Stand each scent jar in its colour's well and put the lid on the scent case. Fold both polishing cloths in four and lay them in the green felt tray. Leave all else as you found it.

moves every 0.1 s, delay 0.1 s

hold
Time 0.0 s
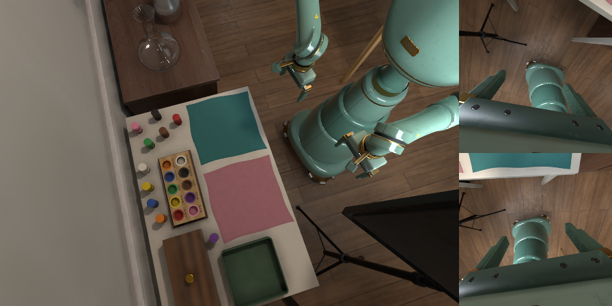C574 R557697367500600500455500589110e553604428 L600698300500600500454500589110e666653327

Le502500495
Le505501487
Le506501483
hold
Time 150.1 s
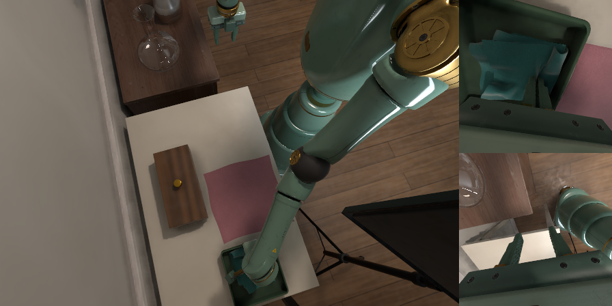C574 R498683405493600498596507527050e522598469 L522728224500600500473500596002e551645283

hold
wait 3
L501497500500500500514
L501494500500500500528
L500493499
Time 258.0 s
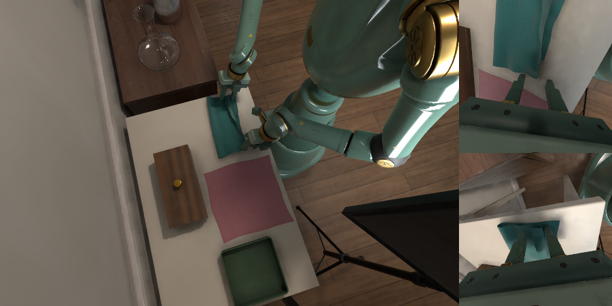C574 R501725372474594479593530522036e531627437 L522724320460592492588540526040e605649294

R504478502502499491500 L500477500502498493500e500501506
R500472502503499490500 L496476500503497494500e498503510
R499480502502499493500 L496484500502498496500
L498494500
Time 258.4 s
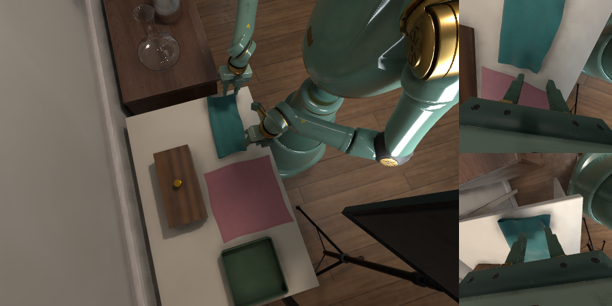C574 R502716373486597482595518524036e525619439 L522714320469595495590531530044e605650296

R500499499
hold
hold
hold
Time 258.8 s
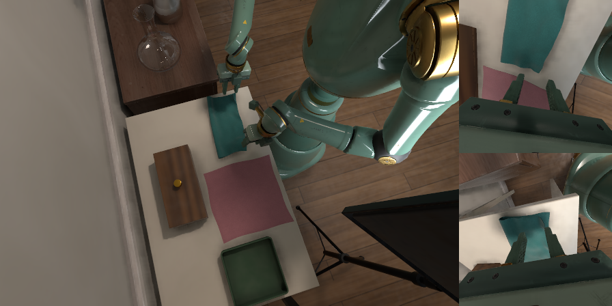C574 R502715373487598482596517524036e525619439 L521714320470595495590531530044e605650296

R499497503501500500504 L498498502501496499504
R499494505 L496495504502492499500
R499492507501500499500 L493492507503489498500
R499490508502500499500 L491490508503486497500
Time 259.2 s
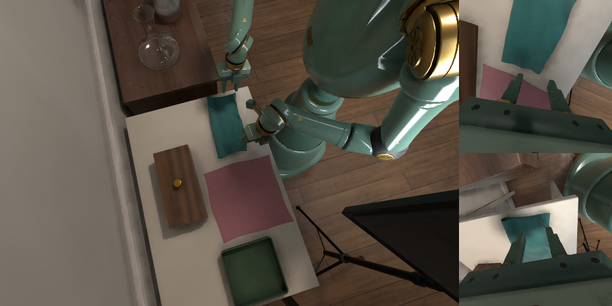C574 R502713375488598483596516525040e524617441 L520712322472596495587528540048e603652302

R499489508502500499500 L490490509504484497500
R498489508502500499505 L490490509504484497504
R499489508502499498500 L491490509504484497500
R499490508 L491491508503485497500
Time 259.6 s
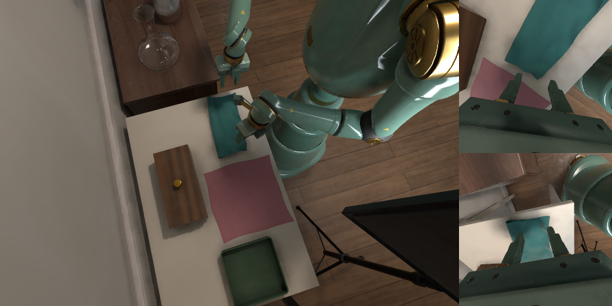C574 R501709378490598486596514526045e522613443 L515707325478597495576521562052e598653314

R499494505501500499500 L494495505502491498500e490501508
L498498502e493501488
R500499499 L500499500500499500503e495501483
R500495502501500500505 L497496503501494499500e492501500
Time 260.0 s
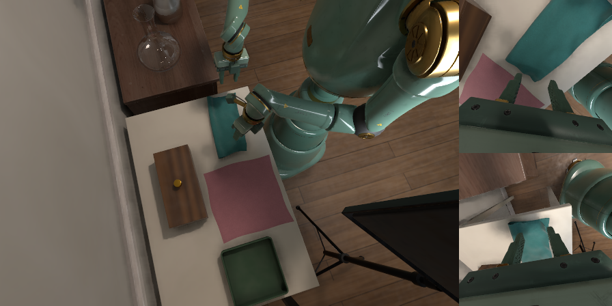C574 R501707379491599487596513526045e522612444 L514706327480598494571518568055e595654313

R499492507502500500500 L493493507503489497500e489501515
R499494507 L495495507503491498500e490501506
R500498502500500499497 Le494501489
R501499499 L500499500500499500500e495500484
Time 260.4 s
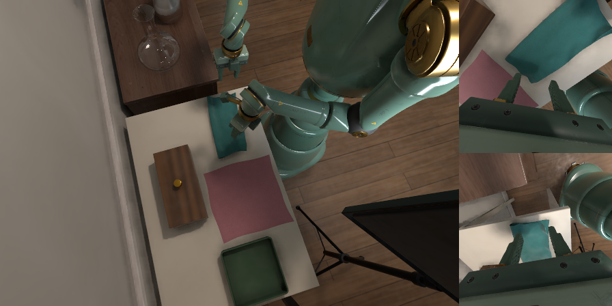C574 R501705382491599488596512526047e521610446 L512704329483598495563515577055e591654314

R500495502501500500500 L497498503501494499505e493500499
R499492507502500499500 L494497507502488499500
R499495507501500499500 L495497507501491499497e492501505
Le493501488
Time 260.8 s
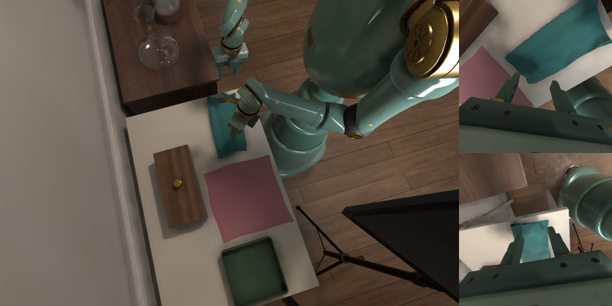C574 R500703384492599490596510526047e520608447 L510703331485599495554512584057e588654315

R500499500500500500503 L500500500500499500500e494500484
R500495503501500500500 L498499503502493500500e494500499
R499492508502500500500 L495498509503487499503
R498492511 L493498512502484498500
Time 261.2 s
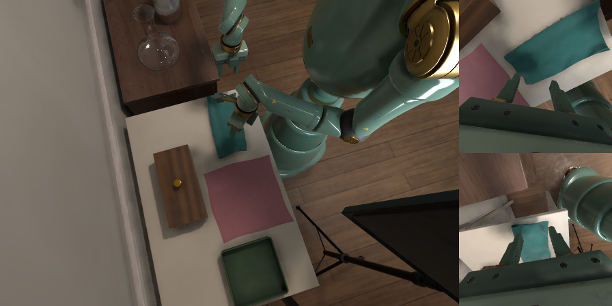C574 R500701385492599491596510526050e520606448 L509703333486599496545510589060e585655315

R498493512501500499500 L493498512502484498500e489499516
R498493512502500499500 L493498511502484499500e488499507
R499493511 L493498510502484499504e487498505
R499493511502500500500 L493498510503484498500e487498506
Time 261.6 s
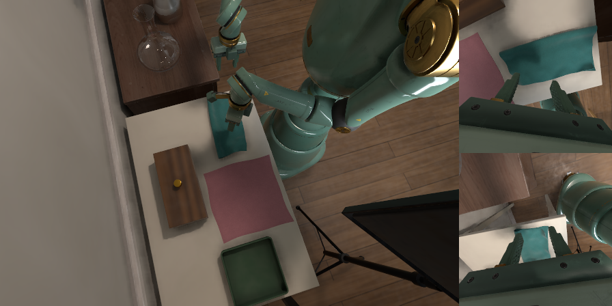C574 R499698390493599493596509527050e519603452 L505703338490599495522507597064e580654320

R499493511502500500500 L493498511503485499500e487499504
R500496507 L496499507501491499500e490500495
L499499502500497500500e492500486
R500499501 L499499500501498500500e494500486
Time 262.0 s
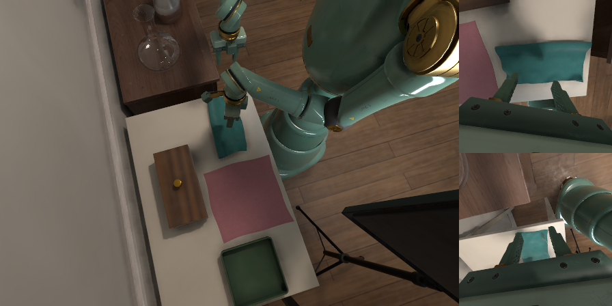C574 R499696393493600495596508527050e519601454 L503702341492600496507505600064e576654318

R499496505501500500500 L497499504502493499505e493499499
R498494510502500499500 L495499509502488499503
R498494511 L494498511502486499500
R500495509501500500500 L494498509502488499500e492498509
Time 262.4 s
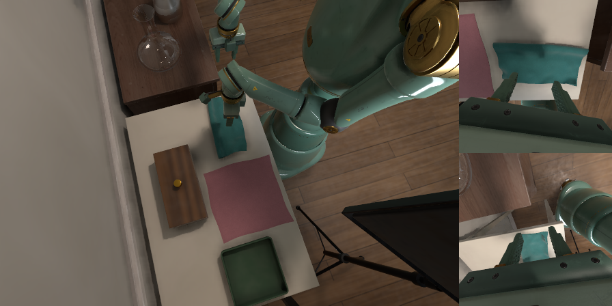C574 R498694397494600496596507527050e519599456 L501702344494600497492502600067e573653321

R500495506501500500500 L496498506502490499500e493498504
R499496504501500500500 L498499503501493499500
L499499502
hold
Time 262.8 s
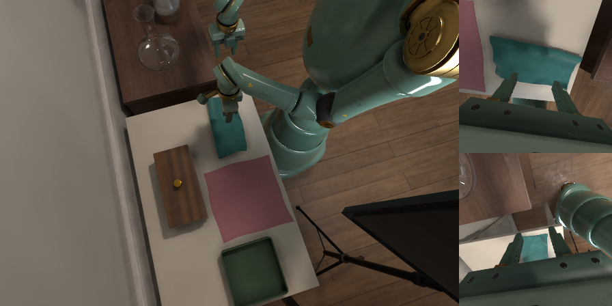C574 R498693399493600498596507527050e519597457 L500701346495600499481500598067e571652323

hold
R501500500
hold
hold
R500502500 L500502500
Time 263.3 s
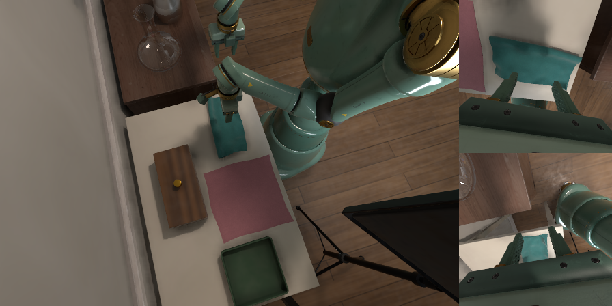C574 R498693399493600498596507527050e519597458 L500701346495600499481500598067e571652323

R500509500e499510500 L500509500e500509500
R501518500e499519500 L500518500e500518500
R501524500e499525500 L500524500e501522499
R499523500e499525500 L500524500e500521498
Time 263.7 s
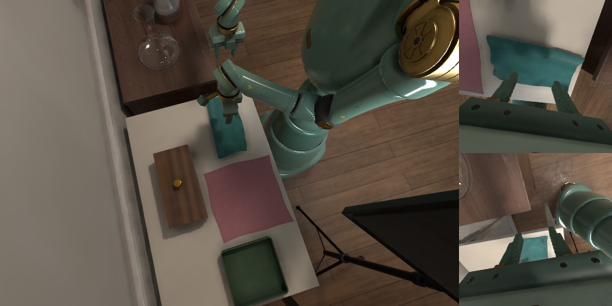C574 R498699399493600498596507527050e519605457 L500707346495600499482501598067e571659322

R500521500e499523501 L501521500e499521495
R500520500e499522501 L501519500e498521495
R500519500e498522501 L500519500e499521497
R500515500e498519502 L500516500e500521501
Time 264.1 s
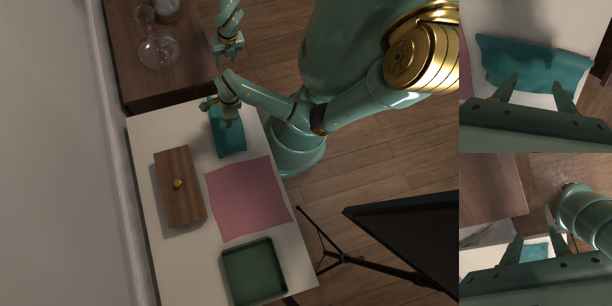C574 R498709399493600498596507527050e518615458 L500717346495600498482501598067e570668321

R500508500e498512503 L500508500e501516503
Re499505501
hold
hold
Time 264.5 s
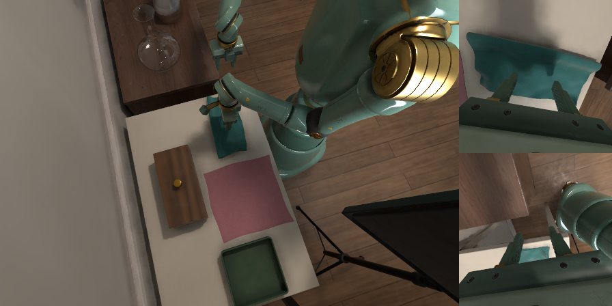C574 R498711399493600498596507527050e518617459 L500720346495600499482500598067e570672322

hold
L500508499
L501515499501499499500
L501516499501499497500
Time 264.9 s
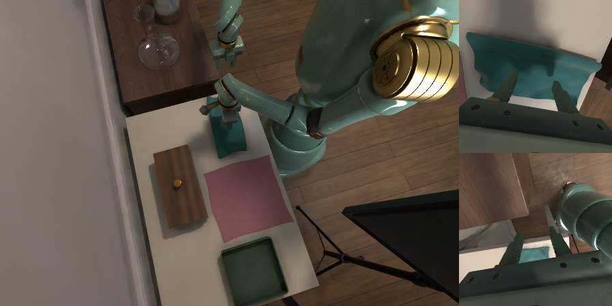C574 R498712399493600498596507527050e518618459 L500722346496600499481501598067e570672320

L501515500501500496500
L500512500
L500509500
L501507500
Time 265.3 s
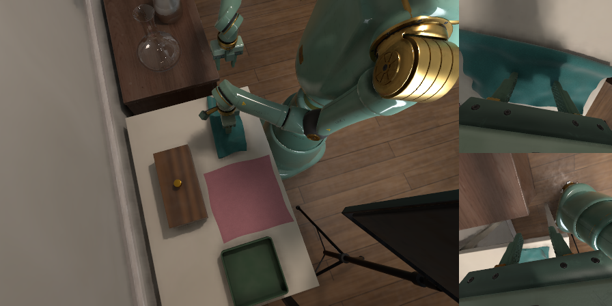C574 R498712399493600498596507527050e518618459 L500728346500600500481500598067e568671320

L500505500
hold
hold
L501503500500500499494
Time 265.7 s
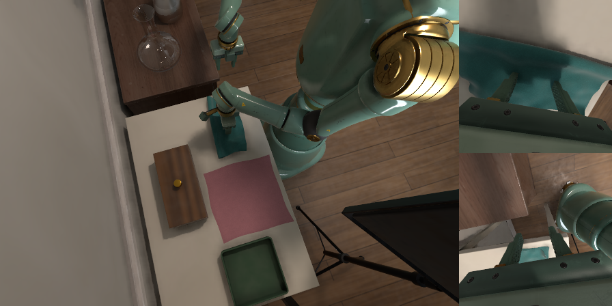C574 R498712399493600498596507527050e518618459 L500729346499600500481500598067e568671319

hold
hold
hold
L501503499500500500490
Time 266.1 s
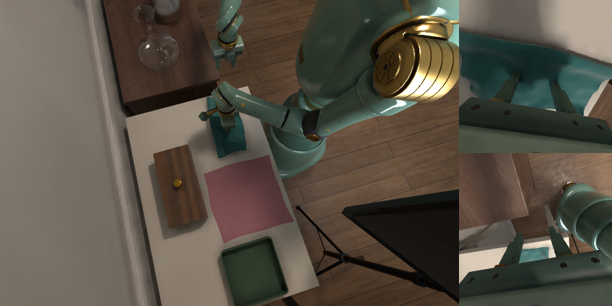C574 R498712399493600498596507527050e518618459 L500729346500600500481500598061e568671319

L501503499500500500490
hold
hold
L501503500500500500493
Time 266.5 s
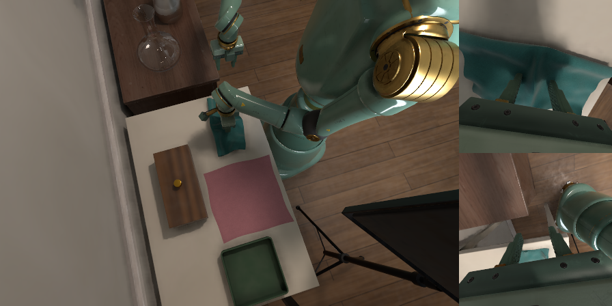C574 R498712399493600498596507527050e518618459 L500729346500600500481500598051e568671319

hold
hold
hold
L501503500500500500490
L501503499500500500490
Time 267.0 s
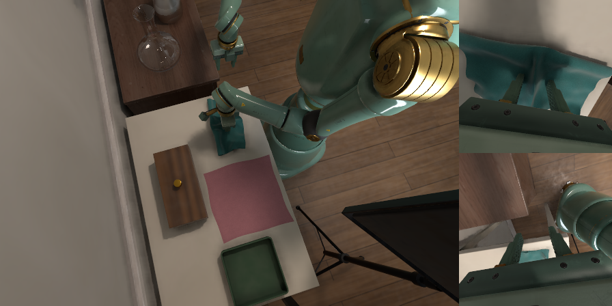C574 R498712399493600498596507527050e518618459 L500729346499600500481500598035e568671319

hold
hold
L501503500500500499493
hold
L501503500500500500500
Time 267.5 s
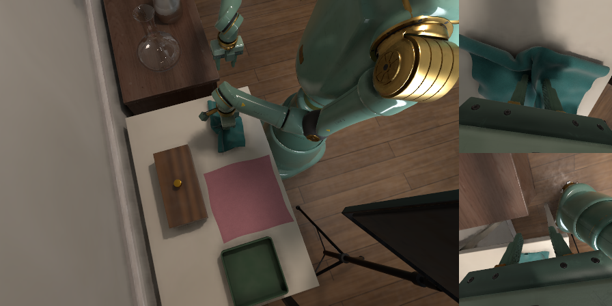C574 R498712399493600498596507527050e518618459 L500729346500600500481500598028e567671319

hold
L501503500500500500492
hold
hold
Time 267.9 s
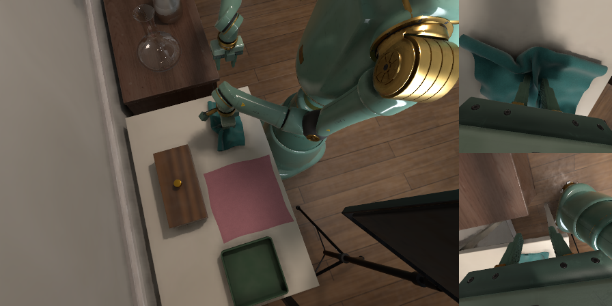C574 R498712399493600498596507527050e518618459 L500729346500600500481500598021e568671319

hold
L501503499500500500492
hold
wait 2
L501503500500500500494
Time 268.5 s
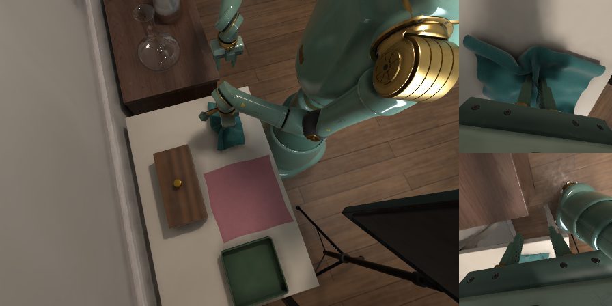C574 R498712399493600498596507527050e518618459 L500729346499600500481499598014e568671319

hold
hold
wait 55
L502498499499500500500
L502492499499500501500
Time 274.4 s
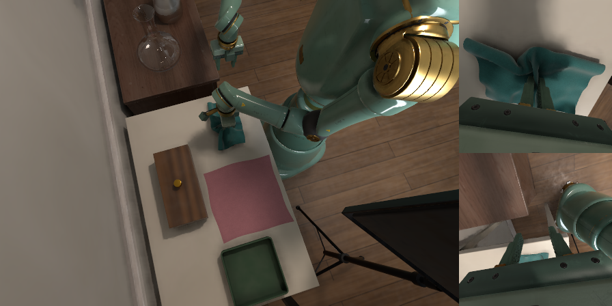C574 R498712399493600498596507527050e518618459 L500729346499600500481500598007e568671319

L500484499499500502495
L500478499499500503500
L501477497499499503500
L501478495499499503500
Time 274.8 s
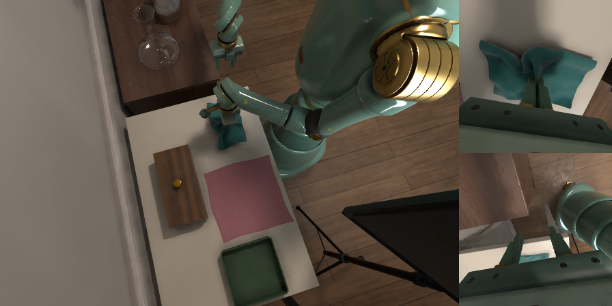C574 R498712399493600498596507527050e518618459 L500722345496600499481500598004e571672321

L501480493499500504500e506502499
L501481491498500505500e507502496
L502482489498499505500e508501496
L502483487499498505500
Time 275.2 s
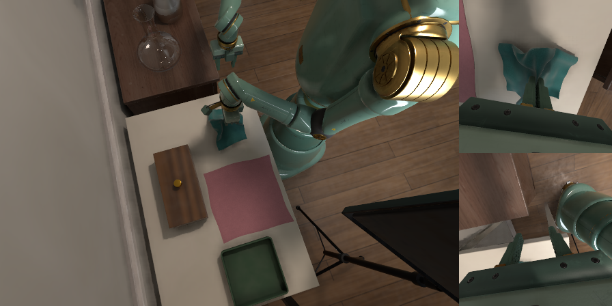C574 R498712399493600498596507527050e518618459 L501713342489599497480501598004e574672320

L502487485499499504500
L502492482499500503500
L503496479499499502500
L505498477
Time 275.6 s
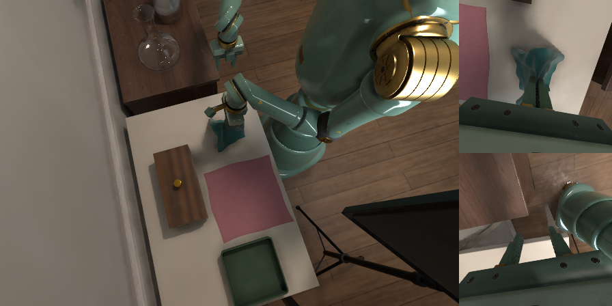C574 R498712399493600498596507527050e518618459 L501708334483599496479501598004e578673317

L505499476499499501500
L504500477499500502500
L504500477
L504500477500499501500e507500481
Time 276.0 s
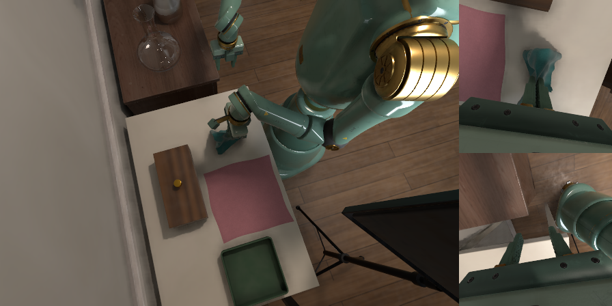C574 R498712399493600498596507527050e518618459 L503708324481598495478501598004e582673310

L504502478
L503504478
L503506478
L503508478500499500500
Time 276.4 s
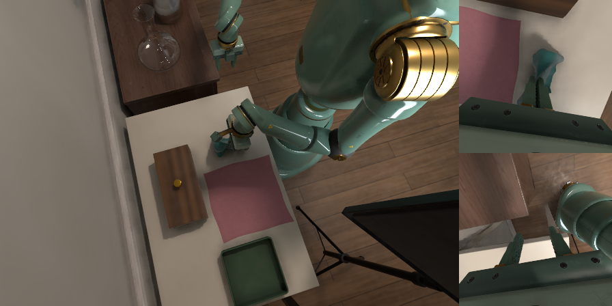C574 R498712399493600498596507527050e518618459 L505709314481598495477501597004e585673302

L502508478500499499500
L502508478
L502509479
L502509479500499499500
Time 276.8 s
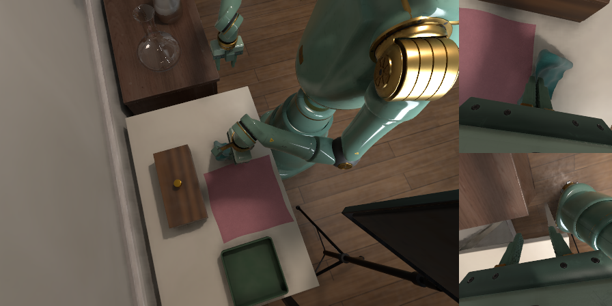C574 R498712399493600498596507527050e518618459 L506713305482598495477501597004e586671296

L502507481
L502506483
L502505487
L501504490
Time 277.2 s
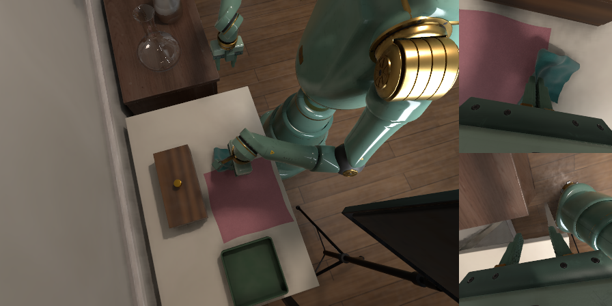C574 R498712399493600498596507527050e518618459 L506716297483598495476501597004e587670291

L501502495
hold
hold
L500499500501500500500
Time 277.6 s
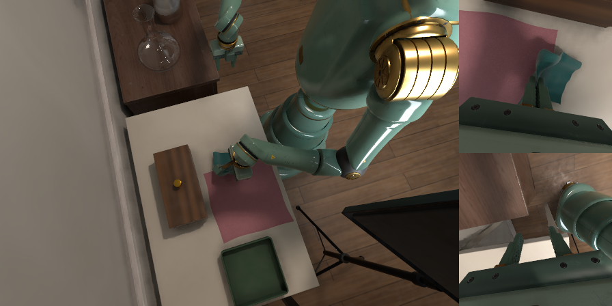C574 R498712399493600498596507527050e518618459 L507717295483598495476501597004e588670291

hold
L499499498
L497497491500499499500e495501504
L493494481e490503512
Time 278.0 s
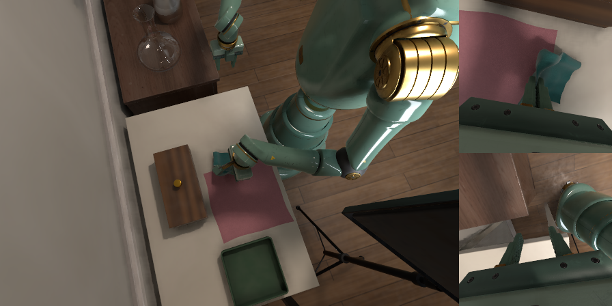C574 R498712399493600498596507527050e518618459 L506717294483598496476500597004e587670291

L492492471500499499500e486505519
L496493464500499498500e484506524
L504497462500499498500e485505526
L512502464499499497500e488504527
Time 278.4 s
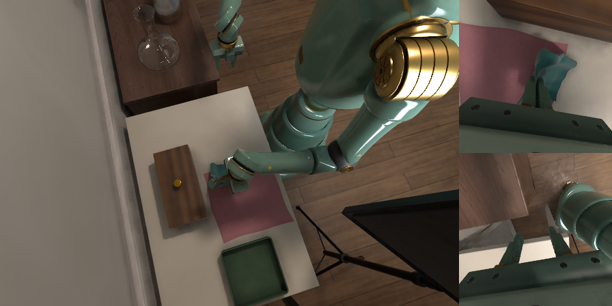C574 R498712399493600498596507527050e518618459 L504714281485599497475499597004e581672300

L518506471e492503525
L519508481500500498500e497502521
L515506490e499501514
L507502496e500500507
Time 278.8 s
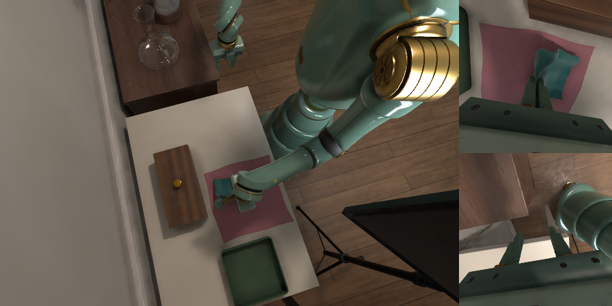C574 R498712399493600498596507527050e518618459 L511717270488599497474499597004e579673309

L502500499
hold
hold
hold
L500499496
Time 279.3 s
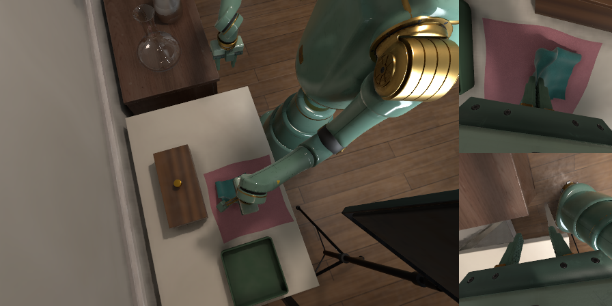C574 R498712399493600498596507527050e518618459 L511717270488599497474500597004e579673309

L498497487500499499500e488499500
L497494474500498499500e475498502
L498492464500498499500e466495501
L501492458500497498500e459492499
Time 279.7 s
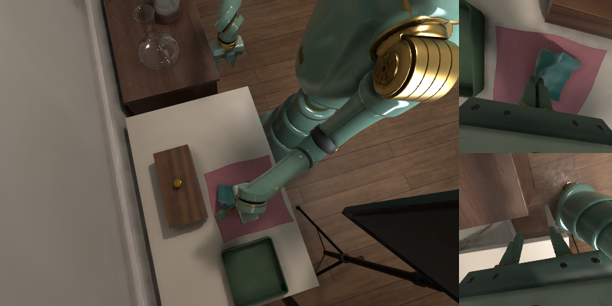C574 R498712399493600498596507527050e518618459 L510715259489599497473500596004e569672309

L505495458e457488499
L509499464500499498500e459486500
L510503475500500497500e465486503
L509507488499501497500e473489506
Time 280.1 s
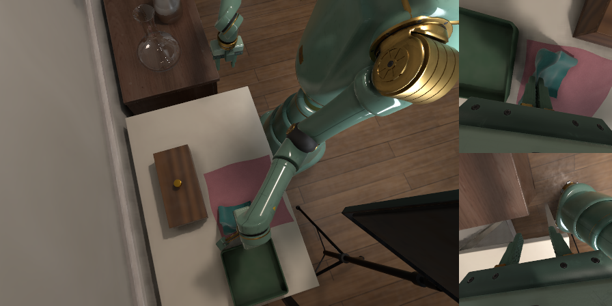C574 R498712399493600498596507527050e518618459 L513715244491600499471499596004e552666309

L506507497499502498500e483492508
L504503500e492496505
hold
hold
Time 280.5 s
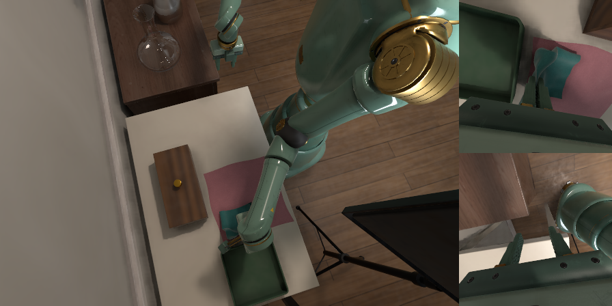C574 R498712399493600498596507527050e518618459 L515717243493600498473500596004e547664311

hold
L501499495
L502498489500500499500
L503497484501500498500
L504496480
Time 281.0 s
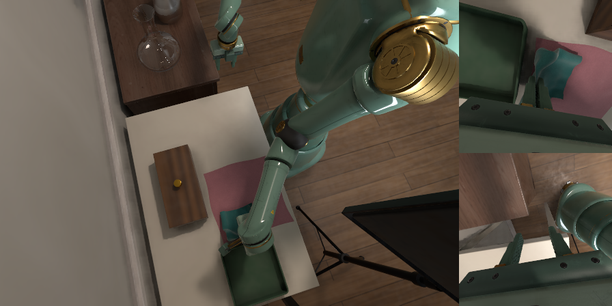C574 R498712399493600498596507527050e518618459 L515716240494600498473500596004e546663307

L505496479500500499500
L505497479500500498500
L505500479500500498500
L505502479500500498500
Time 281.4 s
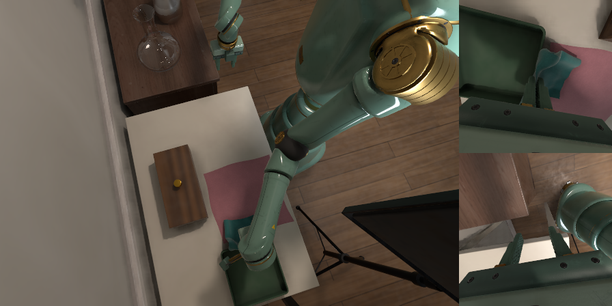C574 R498712399493600498596507527050e518618459 L517715231497600499473500596004e546661297

L506504479500500498500
L506505480500500498500
L506508481
L505510482
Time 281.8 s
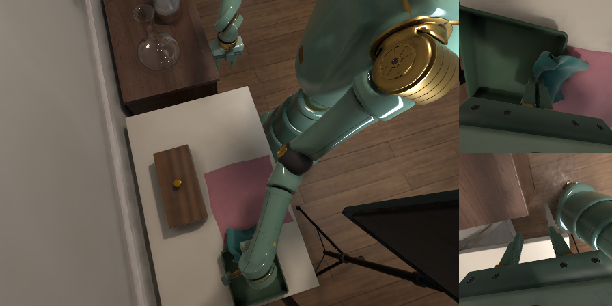C574 R498712399493600498596507527050e518618459 L519718222500600500473500596004e548659288

L505511482
L505511482
L506509481
L506507480
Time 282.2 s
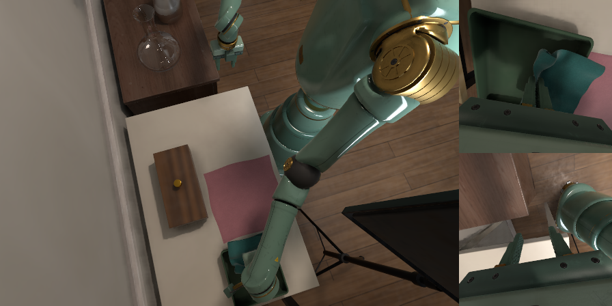C574 R498712399493600498596507527050e518618459 L522723214501600500473500596004e551657278

L505505482
L505503484
L504502487
L502501491
